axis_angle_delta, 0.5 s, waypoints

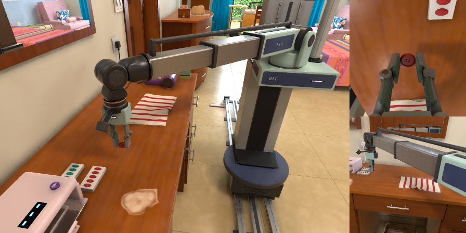R 696 -640 75, 0 0 -100, 2 -100 0, 26. Base. Camera 1211 -388 505, -85 -13 -52, -16 99 1

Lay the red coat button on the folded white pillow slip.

position: -20.1 1.2 1.0; rotation: 0.78 0.35 -0.52 0.1; gripper: 1.4
base: 0.0 0.0 0.0
